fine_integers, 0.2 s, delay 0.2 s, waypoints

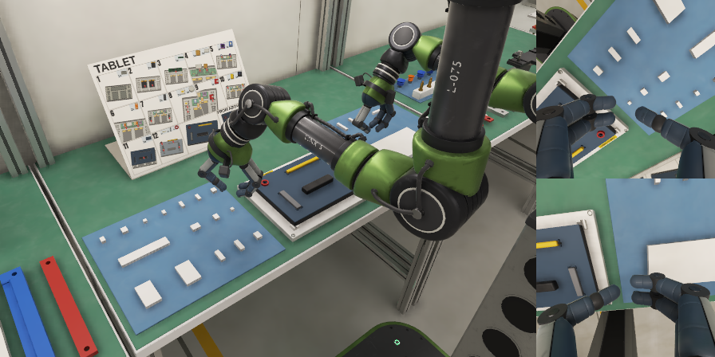R 412 -117 102, -1 0 -100, -1 -100 0, 12, tips 0 -15 129, 12 14 130, -12 14 130. L 422 309 101, 0 0 -100, 72 69 0, 23, tips 0 20 129, 12 -20 130, -12 -20 131. Base. Camera -182 676 722, 61 -47 -64, -60 -80 2
41198,-11717,10238,31408,-220,-80,1217,0,-1524,12915,1152,1403,13035,-1151,1404,13042,42225,30926,10135,-12381,-28873,28,2315,0,2042,12907,1151,-1993,13025,-1152,-1972,13050,0,0,0

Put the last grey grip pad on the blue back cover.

done
